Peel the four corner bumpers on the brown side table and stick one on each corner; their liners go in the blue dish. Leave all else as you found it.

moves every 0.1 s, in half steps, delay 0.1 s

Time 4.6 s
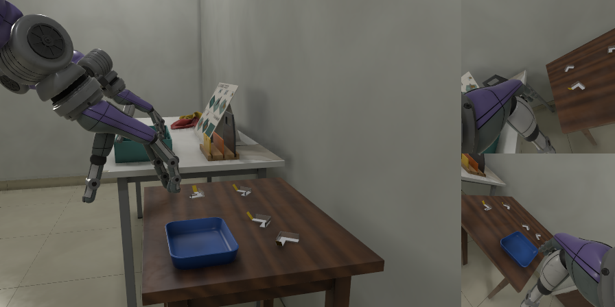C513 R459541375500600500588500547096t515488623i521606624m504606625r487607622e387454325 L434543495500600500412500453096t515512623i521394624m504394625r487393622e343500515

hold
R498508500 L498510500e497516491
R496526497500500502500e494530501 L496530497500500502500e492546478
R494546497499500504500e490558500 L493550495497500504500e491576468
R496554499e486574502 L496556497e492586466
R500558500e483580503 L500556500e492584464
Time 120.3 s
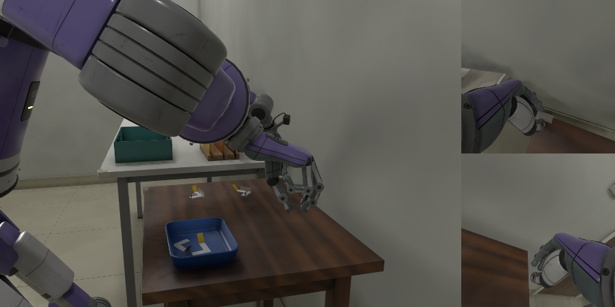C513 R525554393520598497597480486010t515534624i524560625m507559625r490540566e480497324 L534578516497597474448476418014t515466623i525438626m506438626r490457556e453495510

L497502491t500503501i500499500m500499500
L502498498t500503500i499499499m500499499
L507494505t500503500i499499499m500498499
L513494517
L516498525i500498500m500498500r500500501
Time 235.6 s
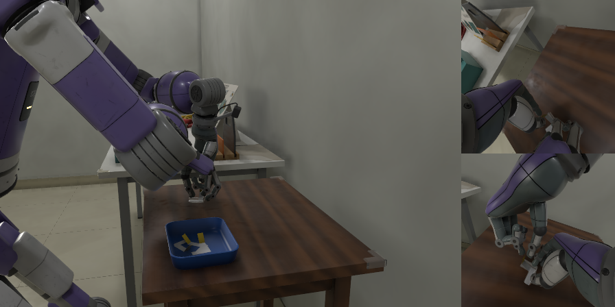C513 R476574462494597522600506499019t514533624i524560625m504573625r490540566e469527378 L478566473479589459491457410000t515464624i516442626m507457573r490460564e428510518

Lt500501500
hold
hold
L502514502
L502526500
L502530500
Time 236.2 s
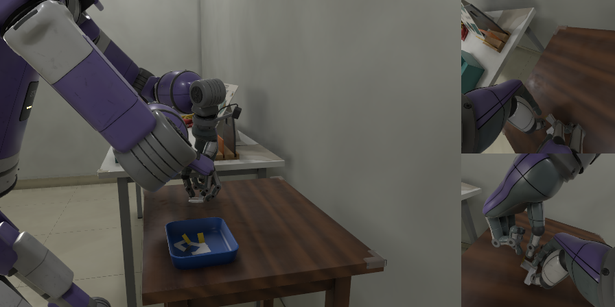C513 R476574462494597523600507500019t514532624i523560625m504573625r490540566e469527377 L478567473478589460491458410002t515465624i516441626m507457574r490460566e429510518

L502528498
L500522498
L500516500
hold
hold
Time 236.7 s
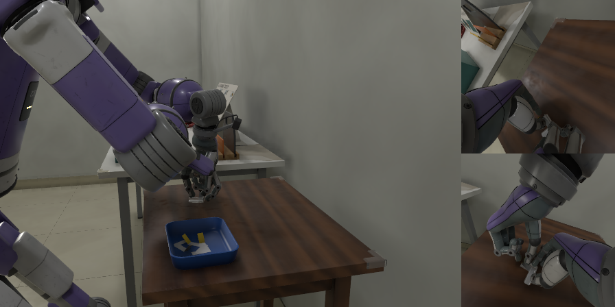C513 R476574462494597523600507500019t514532624i523560625m504573625r490540566e469527377 L478573473478589460491458410002t515465624i516441626m507457574r490460566e428512516

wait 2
Lt500498500i500503500
Lt500495500i501505500
Li501506500
Lt500496500i501506500
Lt500496500
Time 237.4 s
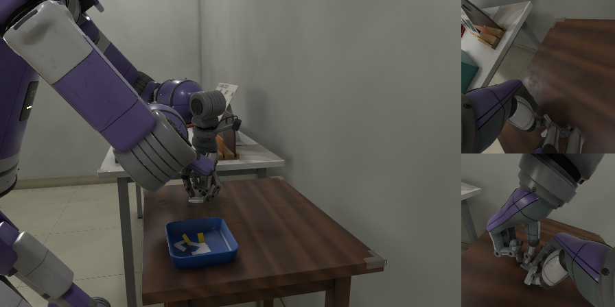C513 R476574462494597523600507500019t514532624i523560625m504573625r490540566e469527377 L478573473478589460491458410000t515462624i516445626m507457574r490460566e428512516

Lt500498500
Lt501490496i502512495m500500499r500500499
Lt502480490i504522489m500500497r500500497
Lt504472485i506528484
Lt503472486i505526485m500500497r500500497
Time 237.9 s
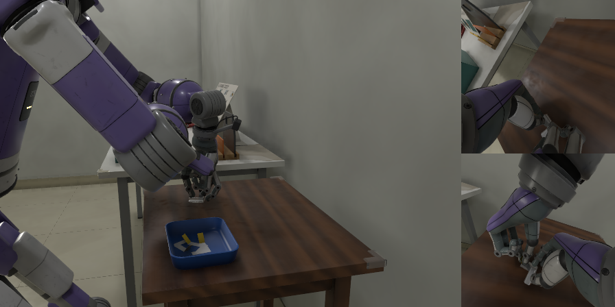C513 R476574462494597523600507500019t514532624i523560625m504573625r490540566e469527377 L478574473478589460491458410000t515460624i517450625m507457573r490460565e428512516

Lt503473487i505526486m500500497r500500497
Lm500500497
Lm500500497r500500497
hold
Lm500500497r500499497
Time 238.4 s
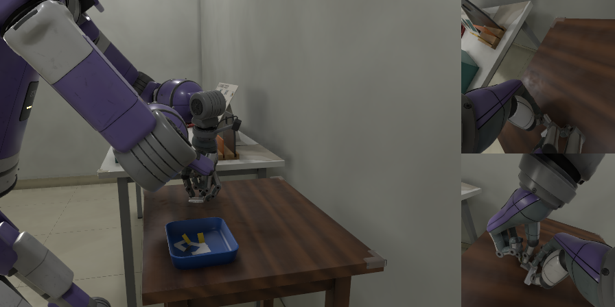C513 R476574462494597523600507500019t514532624i523560625m504573625r490540566e469527377 L478574472478589460491458410000t515459624i517450625m507456568r490460560e428512516

hold
Lm500500497r500499498
hold
hold
L503496496502500500500m500499499r500499499
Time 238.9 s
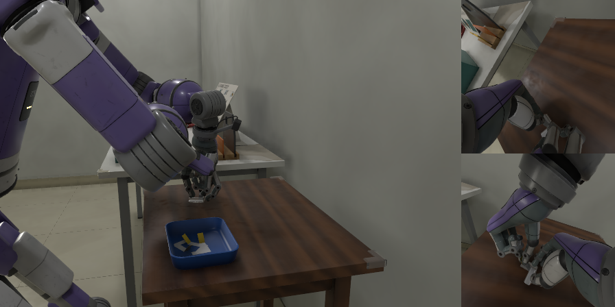C513 R476574462494597523600507500019t514532624i523560625m504573625r490540566e469527377 L478574472478589460491458410000t515459624i517450625m507456564r490458557e428512516

L501490492504500499500
L502486490
L501484492504500501500
L503482496504500501500e514490500
L502480500504502499500e513484506
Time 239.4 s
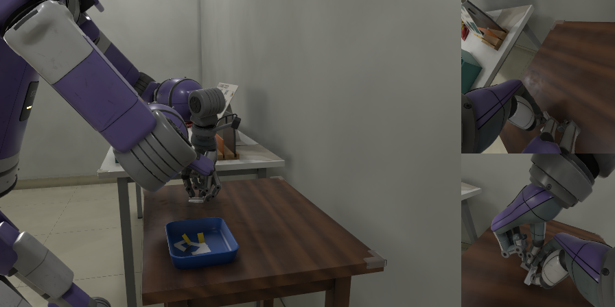C513 R476574462494597523600507500019t514532624i523560625m504573625r490540566e469527377 L478572470479590463491460409000t516459624i517450625m507455563r490457556e430513515

L503482505
L503488505500500500500
hold
Rt501501500
hold
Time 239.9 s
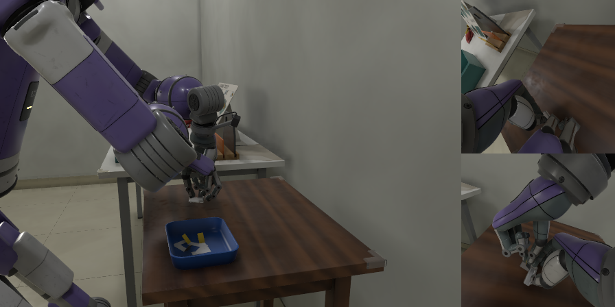C513 R476574462494597523600506499019t513531625i523558624m504573625r490540566e469527377 L478570470479591465491463408000t517459624i517449625m507455563r490457556e432511515

L499494506498500498500
L497496506499500496500
L493496505499500496500
L491496505499500496500
L489498504499500496500
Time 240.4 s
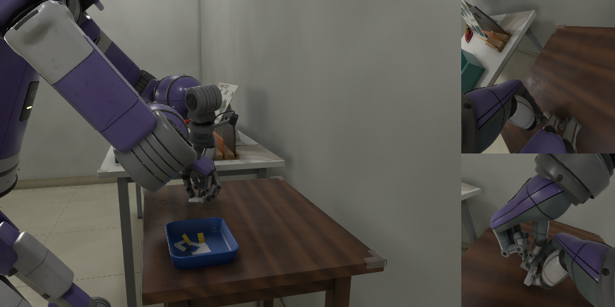C513 R476574462494597523600506500019t513531625i523558624m504573625r490540566e469527377 L477570470481592465490463408000t517459624i517449625m507455563r490457556e430511516

R497530495 L489498504
L491498503498500500500
Lt498473487i505527485
hold
hold
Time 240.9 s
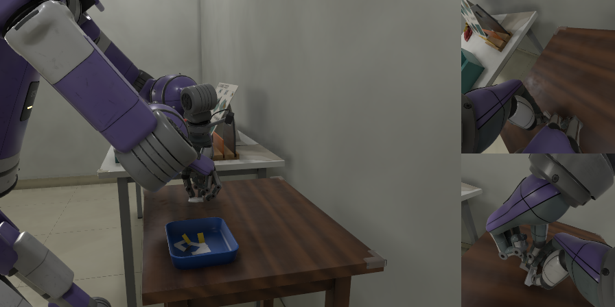C513 R476574463494597524600507500018t512532624i524558624m504573625r490540566e469527377 L476570471484592464489463408000t519459624i517449625m507455563r490457556e428511518

L501502504493502507500t499468482i506532480
L508508510483502513500t499467481i507533479
L509514516476500512500t500466481
L510516522470500507500i507533479
L508518524467500504500
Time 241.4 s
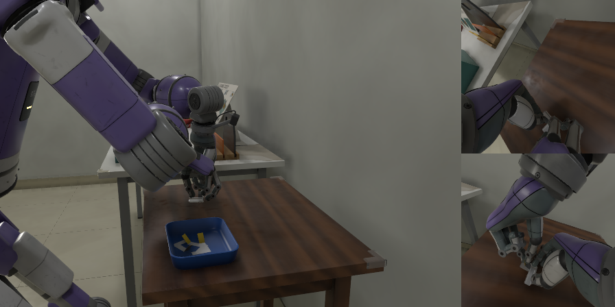C513 R476574463494597524600506500018t513533624i524559624m504573625r490540566e469527377 L477571472478587456491453412000t517458624i517450625m507455563r490457556e427510518

L507520519467500502500
L507512516476500500500
L508504514486500500500
L506498513494500501500
L505496517
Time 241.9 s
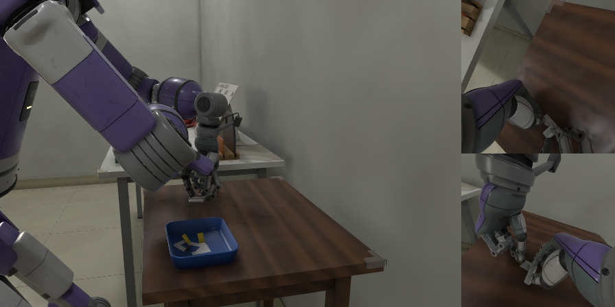C513 R476574463494597524600507500018t514533624i524560625m504573625r490540566e469527377 L478574475476574437492434426000t516458624i517450625m507455563r490457556e422508522

L507494519
L506492521
hold
Lt504466481
hold
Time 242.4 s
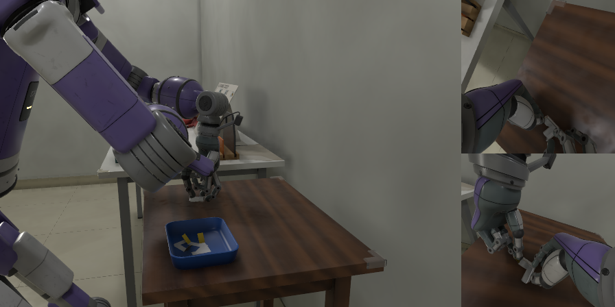C513 R476574462494597523600506500016t515534624i523557624m504573625r490540566e468527377 L478573477476573436492433426000t516459624i517450625m507455563r490457556e421507523

hold
L502500502
L501500496504500499500
L501500492506500499500
L500500490
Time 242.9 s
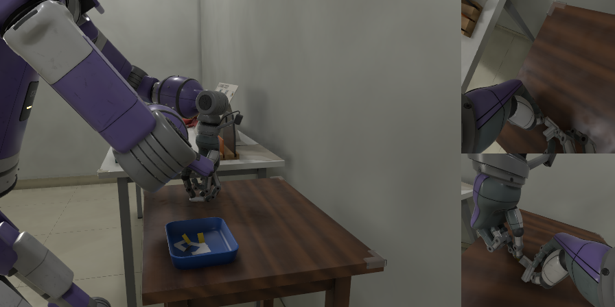C513 R476574462494597523600507500016t515534624i523558624m504573625r490540566e469527377 L478573477476574437492434425000t516459624i517450625m507455563r490457556e422508523

L499500494502500500500
L500502498
hold
hold
R498514500 L500502500502500500500t503474487i506526485
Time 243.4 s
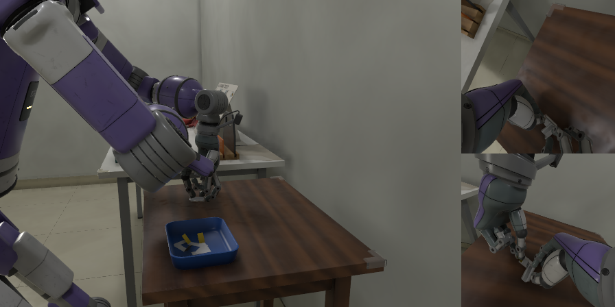C513 R476574462493597523600507500016t515534624i523558624m504573625r490540566e469527377 L478573475476575439492436424000t516458624i517450625m507455563r490457556e422508522

R500502502 L500502498504500501500t501491497i502509496
R500494502 Lt500501500i500499500
R502486500 L500500500t500502500i500499500
R502486502494498497500 Lt500502500i500499500
R499492504489496494500 Lt500502500i500499500
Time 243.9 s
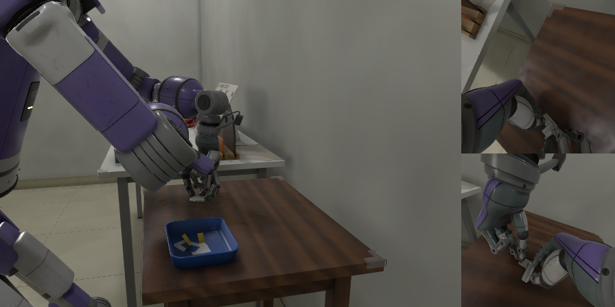C513 R476573462493597522600507499019t515533625i523561625m504573625r490540566e469527378 L478573475476576440492437423000t516460624i517447625m507455563r490457556e423508522

R499498508483492491500e507486530 Lt500503500i499497500
R499496508481492491500e508484534
R499496508483492493500 Lt500501500i499497500m500500501r500500501
R499498506487494494500 Li500497500m500500504r500501505
Lt499500500m500501504
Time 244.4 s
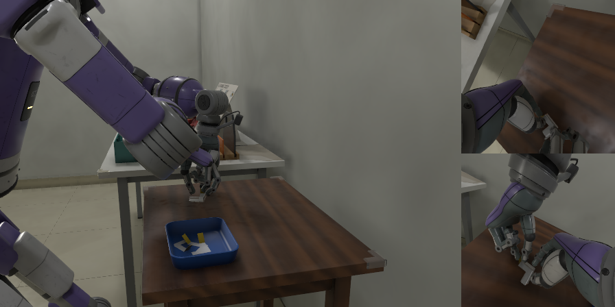C513 R476571464499600508600500505019t515532625i524561625m504573625r490540566e470524385 L478573475476576440492437423000t516464624i516445625m507455563r490457556e423508522

R498500502496498499500 Lm500501507r500501505
R500500500498500500500 Lt499501500r500501505
Lm499499504r500501505
Li500499500m499500502
Lm500500502
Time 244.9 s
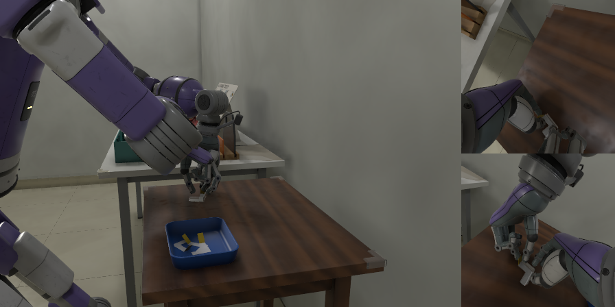C513 R476571464501600504600499506019t515532625i524561625m504573625r490540566e470523387 L478573475476576440492437423000t515464624i516442625m507456571r490459564e423508522

Lm500500502
Lm500500502
hold
R498502498 L500500498
hold
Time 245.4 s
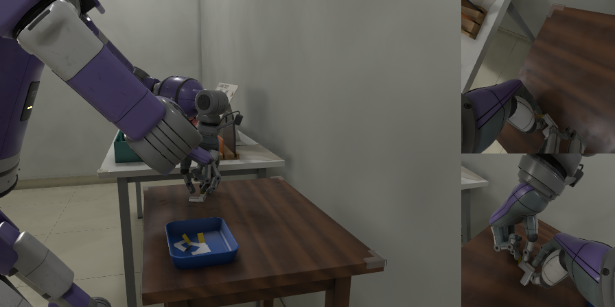C513 R476571464501600504600499506019t515532625i524561625m504573625r490540566e470523387 L478573475476576440492437423001t515464624i516441625m506456574r490459566e423508522

R500502500
hold
hold
R502504502500502502500 L499494508508498499500
R501510504499502504500 L501492516516496499500
